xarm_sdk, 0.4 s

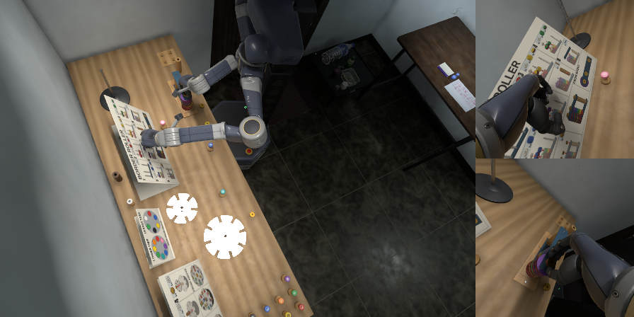R 349 145 144, 0 1 -100, 45 -89 -1, 22, tips 15 28 124, 25 65 126, 6 66 125, -10 42 56, -22 42 51. L 481 422 174, -1 -2 -100, -91 42 0, 28, tips 16 -17 107, 16 -77 108, 6 -43 74, -10 -40 66, -21 -39 59. Base. Camera 304 948 1393, -14 -34 -93, -99 6 13
right.set_servo_cartesian([348.7, 144.8, 143.9, -179.6, 0.0, 26.7])
right.set_gripper_position(196)
right.move_thumb(14.5, 28.1, 123.9)
right.move_index(24.7, 64.7, 126.0)
right.move_middle(5.9, 65.9, 124.9)
right.move_ring(-10.2, 41.7, 56.2)
right.move_little(-21.9, 41.9, 51.3)
left.set_servo_cartesian([480.9, 421.9, 173.8, 179.9, -1.5, -115.1])
left.set_gripper_position(252)
left.move_thumb(15.9, -16.7, 107.0)
left.move_index(15.9, -77.1, 107.8)
left.move_middle(6.5, -43.3, 73.7)
left.move_ring(-9.8, -39.9, 65.8)
left.move_little(-21.0, -39.3, 59.5)
base.move(0.0, 0.0, 0.0)

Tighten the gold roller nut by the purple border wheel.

right.set_servo_cartesian([349.1, 142.7, 147.3, -180.1, 0.1, 76.8])
right.set_gripper_position(282)
right.move_thumb(14.8, 24.6, 123.9)
right.move_index(23.5, 70.7, 124.8)
right.move_middle(5.9, 69.2, 125.0)
right.move_ring(-10.2, 40.6, 63.8)
right.move_little(-21.2, 39.9, 56.8)
left.set_servo_cartesian([480.5, 421.7, 174.1, 179.9, -1.4, -115.1])
left.move_thumb(15.9, -16.8, 107.0)
left.move_index(15.9, -77.1, 107.0)
left.move_middle(6.5, -43.3, 73.8)
left.move_ring(-9.8, -39.9, 65.7)
left.move_little(-20.9, -38.5, 59.9)
base.move(0.0, -0.1, 0.0)
